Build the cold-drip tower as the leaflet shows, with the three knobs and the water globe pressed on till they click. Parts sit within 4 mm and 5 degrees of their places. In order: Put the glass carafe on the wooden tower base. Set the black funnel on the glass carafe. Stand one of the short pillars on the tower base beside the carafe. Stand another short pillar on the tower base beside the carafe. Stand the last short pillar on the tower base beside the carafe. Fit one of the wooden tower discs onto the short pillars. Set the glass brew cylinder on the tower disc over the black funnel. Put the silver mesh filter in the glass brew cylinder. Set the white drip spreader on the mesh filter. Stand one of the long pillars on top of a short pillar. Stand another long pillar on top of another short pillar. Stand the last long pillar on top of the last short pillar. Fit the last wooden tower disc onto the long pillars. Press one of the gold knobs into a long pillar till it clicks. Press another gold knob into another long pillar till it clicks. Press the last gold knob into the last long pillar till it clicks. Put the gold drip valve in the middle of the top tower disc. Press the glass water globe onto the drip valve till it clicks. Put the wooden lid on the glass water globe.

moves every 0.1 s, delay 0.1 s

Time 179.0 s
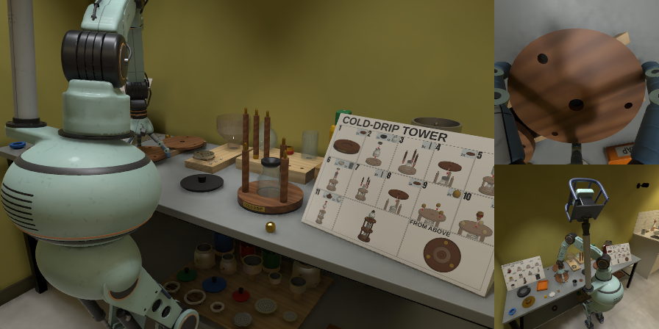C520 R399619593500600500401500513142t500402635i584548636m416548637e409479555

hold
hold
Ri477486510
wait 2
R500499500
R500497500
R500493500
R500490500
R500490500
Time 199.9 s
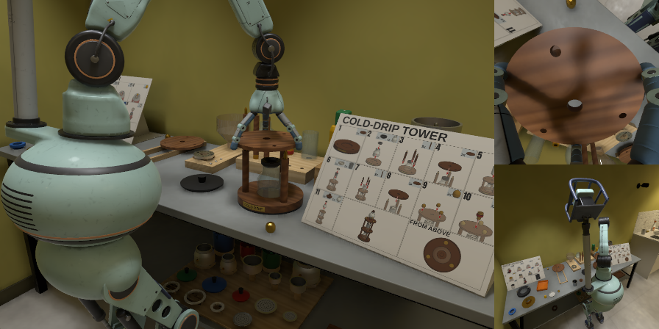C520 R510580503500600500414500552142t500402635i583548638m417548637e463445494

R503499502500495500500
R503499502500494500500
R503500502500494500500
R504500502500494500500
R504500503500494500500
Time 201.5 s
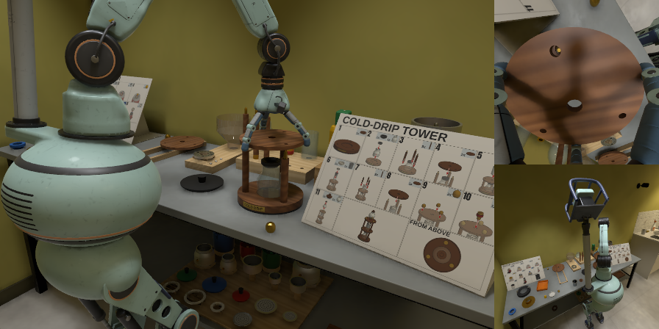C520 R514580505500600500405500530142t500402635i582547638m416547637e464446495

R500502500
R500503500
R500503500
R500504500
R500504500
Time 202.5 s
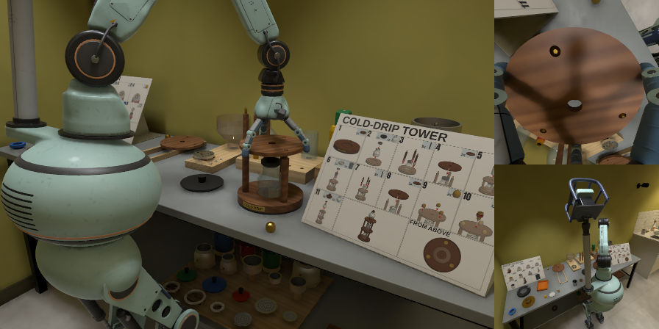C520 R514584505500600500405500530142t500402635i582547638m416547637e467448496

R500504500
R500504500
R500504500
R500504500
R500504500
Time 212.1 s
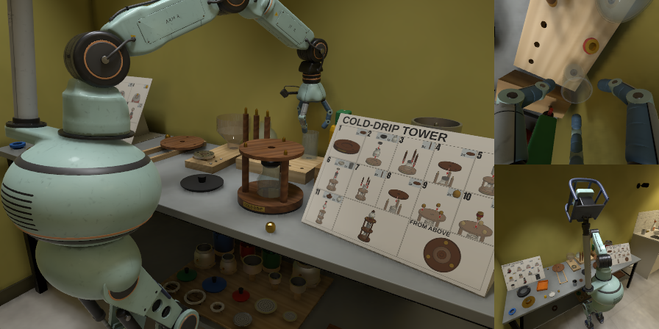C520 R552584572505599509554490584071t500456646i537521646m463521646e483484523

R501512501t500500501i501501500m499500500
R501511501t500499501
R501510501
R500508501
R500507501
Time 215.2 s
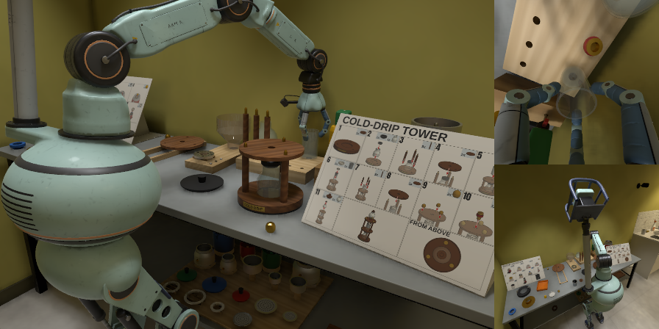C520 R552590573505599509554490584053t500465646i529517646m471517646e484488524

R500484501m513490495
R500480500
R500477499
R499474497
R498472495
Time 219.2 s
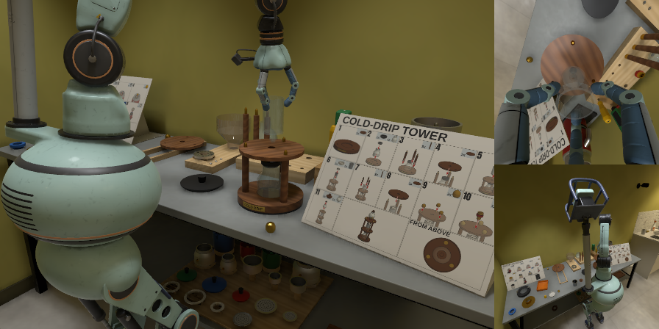C520 R515552505506599509554490584053t500464646i529516646m470516646e445435487

hold
hold
R499500501
R498502502
R498503502
R499503501
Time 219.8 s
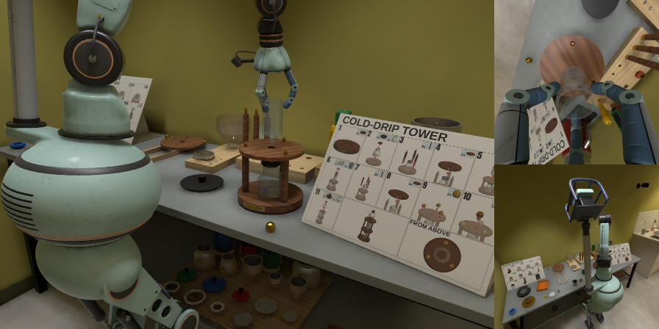C520 R514553505506599509554490584053t500464646i529516646m470516646e445435488

R499503500
R499504500
R500505500
R500505500
R500505500
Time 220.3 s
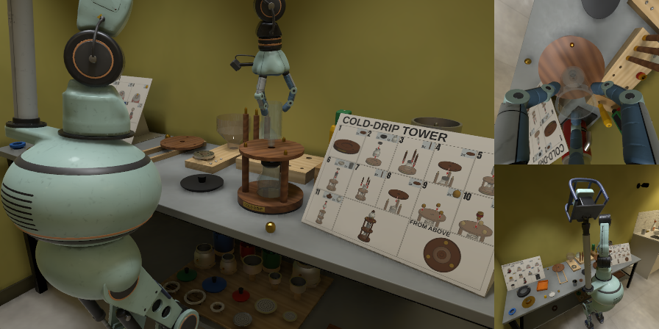C520 R514555505505599509554490584053t500464646i529516646m470516646e446435488

R500505500
R500505500
R500505500
R500505500
R501505500
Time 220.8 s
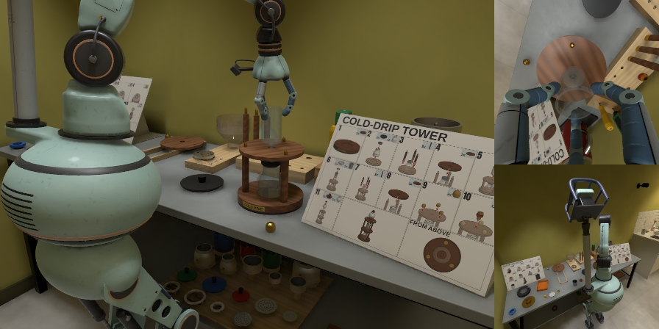C520 R514558506505599509554490584053t500464646i529516646m470516646e449436489

R501505500
R500505499
R499505499
R500505500
R500505500
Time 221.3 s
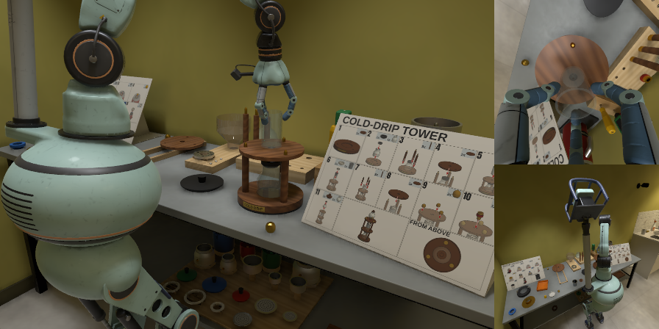C520 R514561505505599509554490584053t500464646i529516646m470516646e450437489

R500505500
R499504500
R500499500
Ri489492496m513489495
R500500500
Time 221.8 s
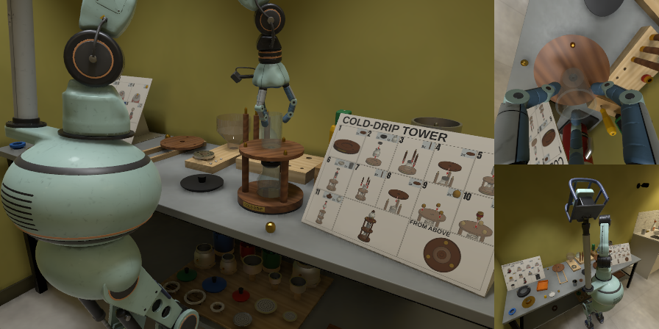C520 R514562505505599509554490584053t500464646i528516646m470516646e451437489

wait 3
Rt500508498i493495498m509493497
Rt500502500i498499500m502498500
Rt500499500i501501500m499501500
Rt500497500i503502500m497502500
Rt500493500i508504500m494504500
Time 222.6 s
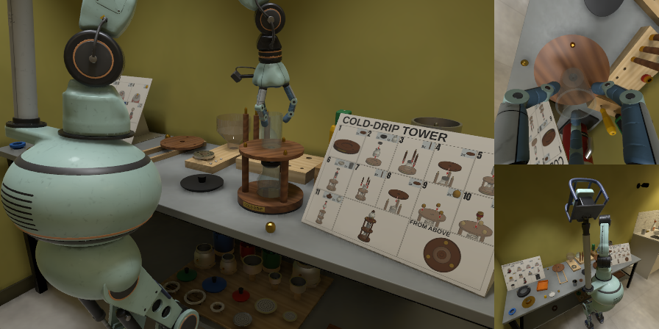C520 R514562505506599509554490584056t500463646i530517646m468518647e451437489

Rt500489500i511506500m490506500
Rt500493500m493505500
Rm496503500
Rt500500501
hold
Ri500500501
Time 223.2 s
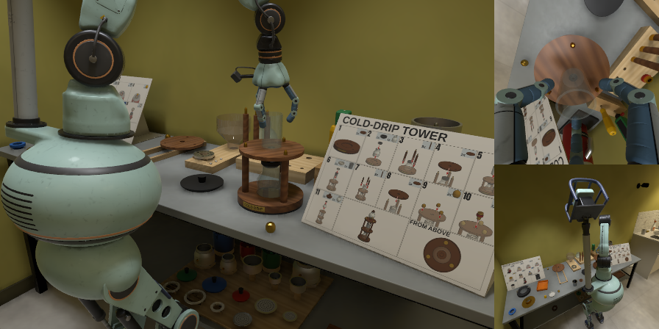C520 R514562505506599509554490584078t500454647i541523647m459523647e451437489

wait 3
R499495500
R499488500
R500481499
R500478499
R500482499
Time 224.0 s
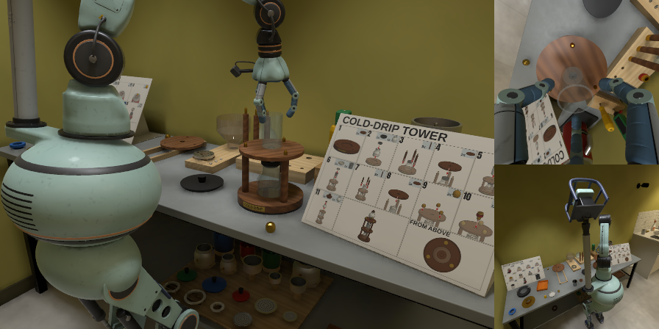C520 R514557505506599509554490584078t500454647i541523647m459523647e448436488

R500488500
R499489500
R499488500
R499489499
R500492499
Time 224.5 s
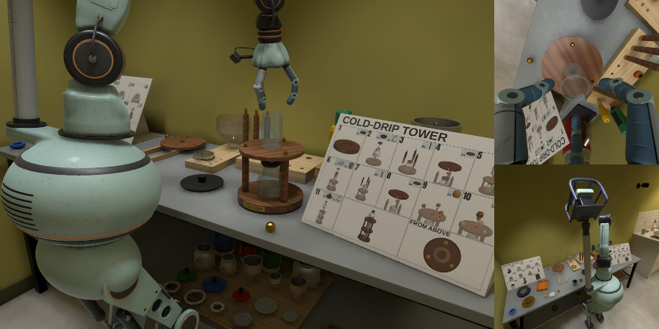C520 R514549505506599509554490584078t500454647i541523647m459523647e442434487

hold
hold
hold
B496500500
B483500500
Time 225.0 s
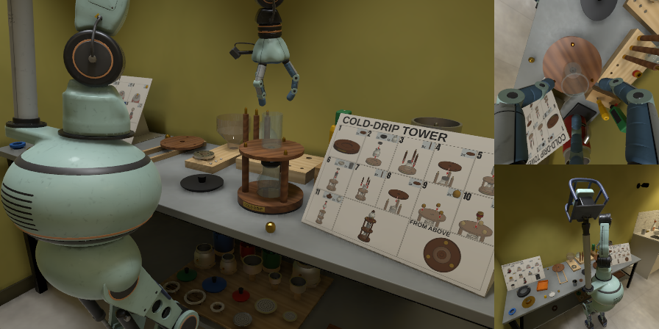C520 R514547505505599509554490584078t500454647i541523647m459523647e441433487

B468500500
B455500500
B450500500
B454500501
B465500501
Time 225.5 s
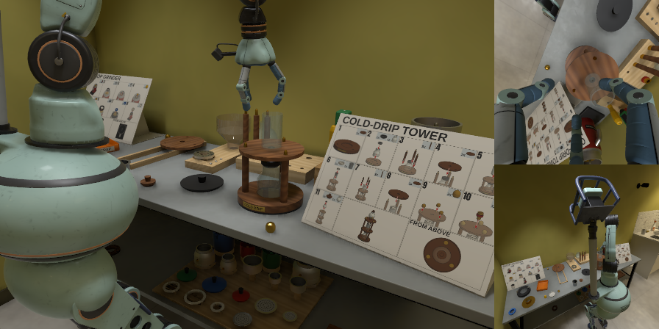C520 R502547487506599509554490584078t500454647i541523647m459523647e432433472

B481500500
hold
hold
hold
hold
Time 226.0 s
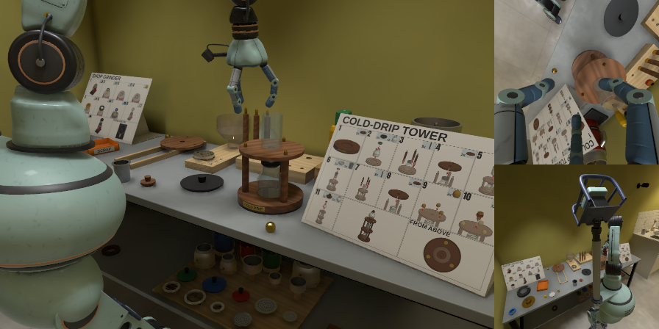C520 R499547482505599509554490584078t500454647i541523647m459523647e426433463

hold
hold
hold
R496501503
R490503506
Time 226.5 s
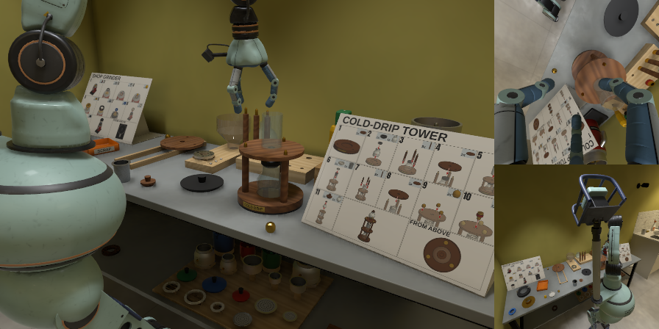C520 R498548482505599509554490584078t500454647i541523647m459523647e426433464

R483504510
R477506513499501501500
R472508517
R468509520
R464511522500501501500
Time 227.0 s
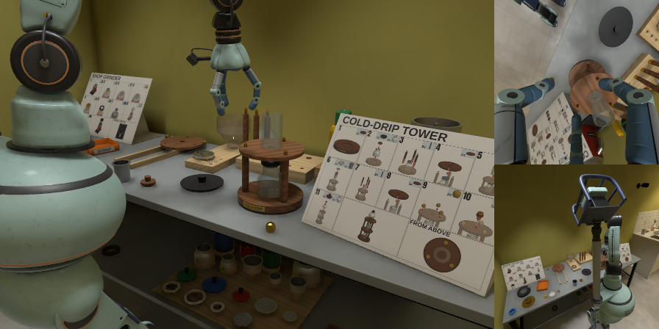C520 R487551489505600508554491583078t500454647i541523647m459523647e421432464

R463512524499502501500
R462512525499502501500
R461511524499502501500
R460511524499502502500
R460512524499502502500
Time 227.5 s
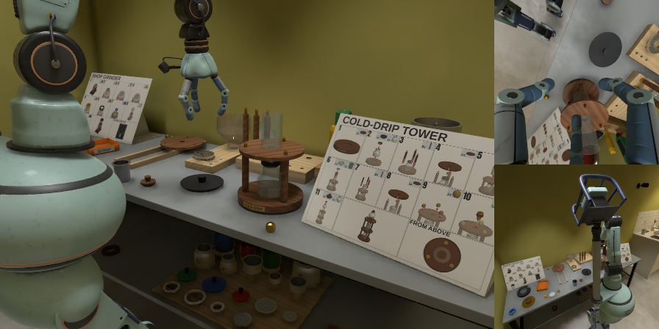C520 R464558503504600504558494581078t500454647i541523647m459523647e414431465

R461512524500502502500
R461511524500502502500
R461511525499502502500
R460512525
R459512524500502502500
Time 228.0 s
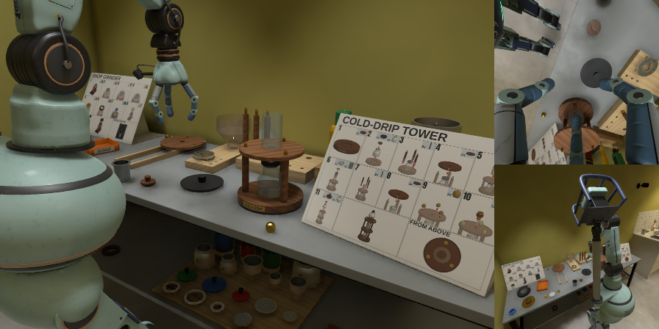C520 R442564516503600502561497579078t500454647i541523647m459523647e413432470

R459512523499502502500
R460512524499501502500
R461512525500501502500
R461512524500502502500
R461511524
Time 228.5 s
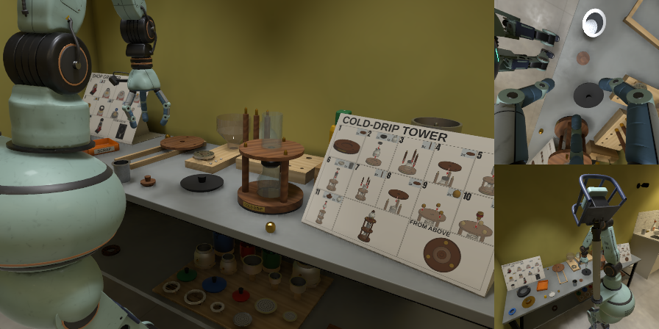C520 R422570527501600500563499578078t500454647i541523647m459523647e412434479

R462513522
R463516521
R467519518
R472520515
R479521511
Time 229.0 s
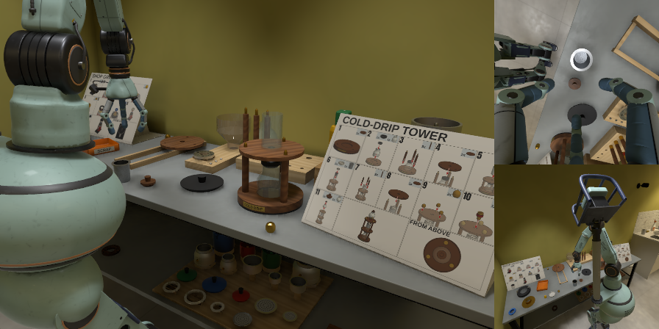C520 R403578538501600500564500577078t500454647i541523647m459523647e407440493

R485523509
R491522506
R494521504
R496519502
R498517501
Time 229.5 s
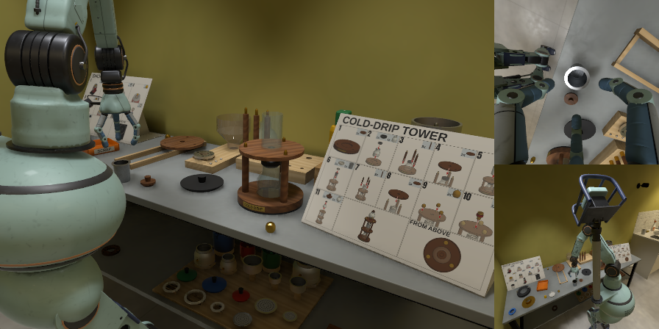C520 R396590541500600500564500577078t500454647i541523647m459523647e403447505

R500513500
R501510500
R501507499
R500506500
R499506500
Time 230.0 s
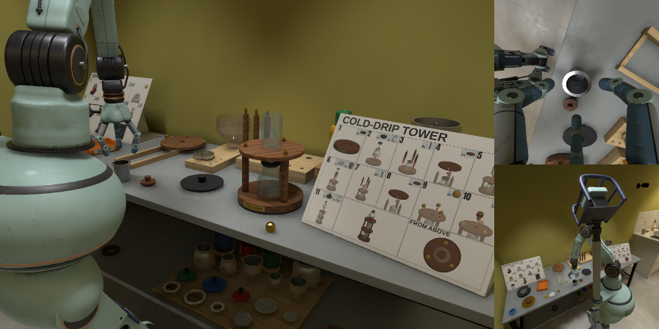C520 R396596541500600500564500577078t500454647i541523647m459523647e403452511

R499505500
R500503500
hold
hold
hold
R500502500
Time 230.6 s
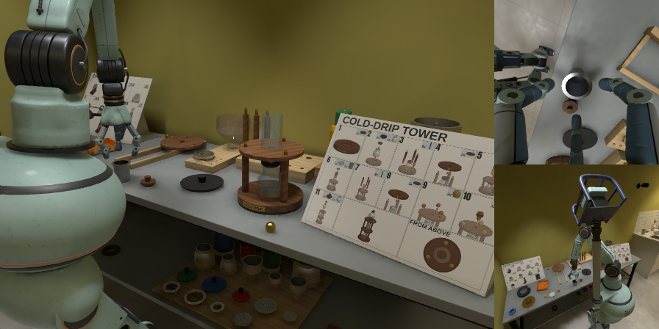C520 R396598542500600500563500577078t500454647i541523647m459523647e403453512

R501504501m501500500
R501506501
R500508501t500501500i499499500
R500510501t500505499i494497499m506497499
R500510500t500501500i499500500m500499500
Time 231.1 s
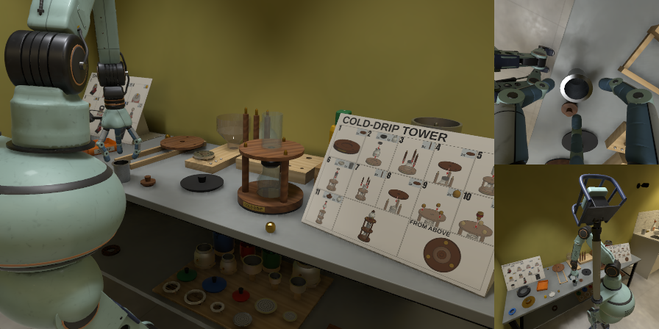C520 R396601542500600500563500577076t500454647i540523647m460523647e403455514

R500509500i499500500m500499500
R501508500t500499500i501501500
R501507500
R500507500t500501500m501500500
R500506500
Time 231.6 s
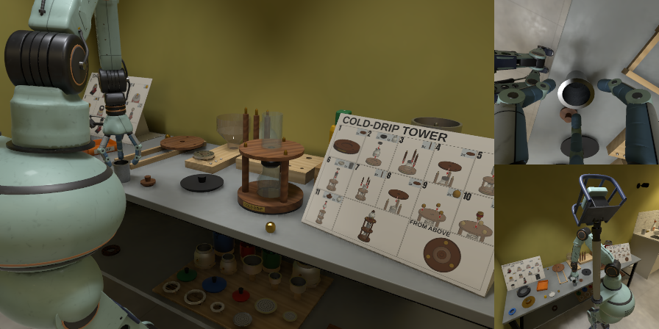C520 R397606542500600500564500577073t500455647i538522647m461522646e403459518

R500505500i500499500
hold
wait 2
Rt500503500i497498500m503498500
R499499499t500506499i492496499m508496499
Rt500510500i491495500m509495500
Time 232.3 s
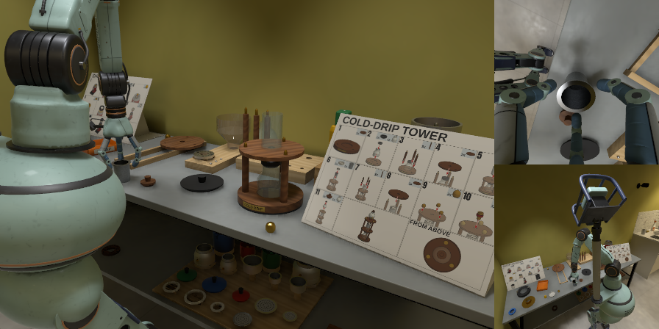C520 R396607542500600500564500577069t500458647i537521647m463521646e403461519

Rt500503500i497499500m503499500
Rt500506499i493496499m507496499
Rt500509498i489494497m511493497
Rt500510497i488493496m512493496
hold
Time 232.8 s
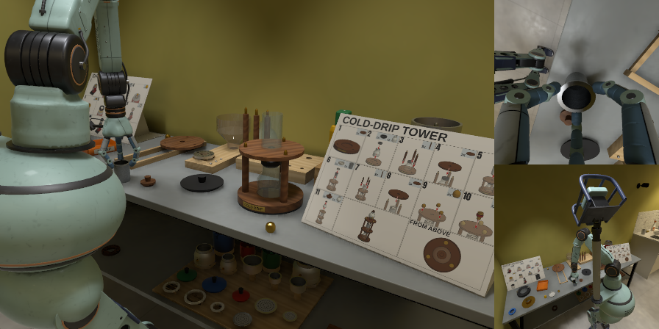C520 R396607542500600500563500577054t500465646i530517646m470517646e403460519

hold
Rm510494497
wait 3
R500498500
R500495500
R500491500
R500488500
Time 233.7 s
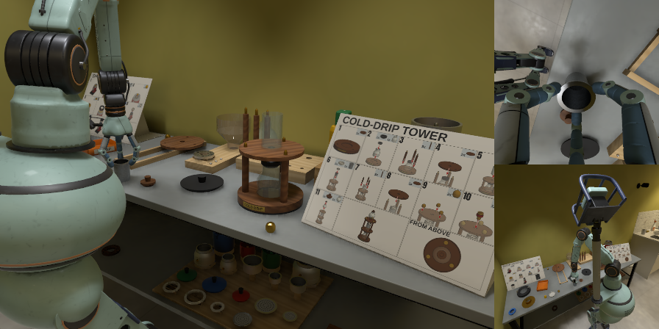C520 R396606542500600500564500577053t500465646i530517646m470517646e403460518

R501484500
R501482500
R502479500
R504476499
R509474497
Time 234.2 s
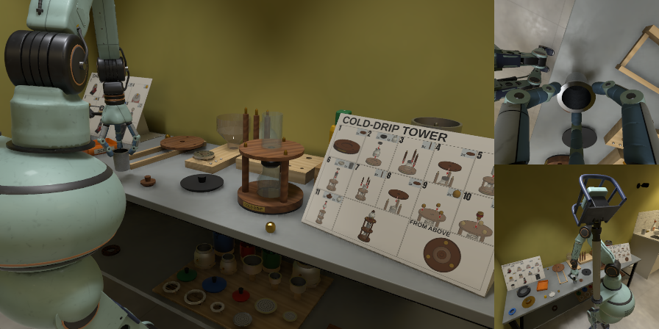C520 R397594542500600501563500577053t500465646i530517646m470517646e404451509

R514474496
R520474494
R525476492
R528478490
R529481491
